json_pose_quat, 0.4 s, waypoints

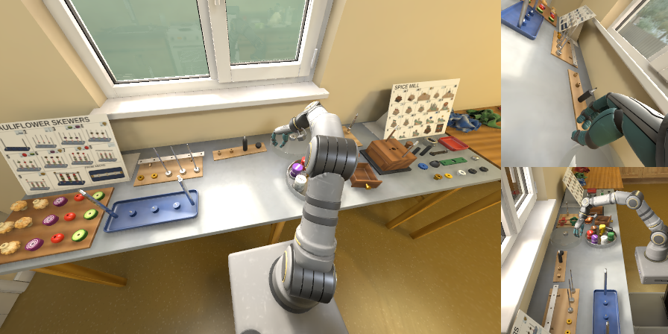R 557 -101 127, 1 2 -100, 65 76 2, 12, tips 12 27 105, 18 52 105, 3 52 105. Base. Camera 16 143 636, 64 -13 -75, -20 -98 0
{"arm": {"position": [0.557, -0.101, 0.127], "rotation": [0.000, 0.348, 0.938, 0.011], "gripper": 0.012, "thumb": [0.012, 0.027, 0.105], "index": [0.018, 0.052, 0.105], "middle": [0.003, 0.052, 0.105]}, "base": [0.000, 0.000, 0.000]}

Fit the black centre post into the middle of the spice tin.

{"arm": {"position": [0.679, 0.036, 0.131], "rotation": [0.001, 0.572, 0.820, -0.003], "gripper": 0.013, "middle": [0.003, 0.051, 0.105]}}
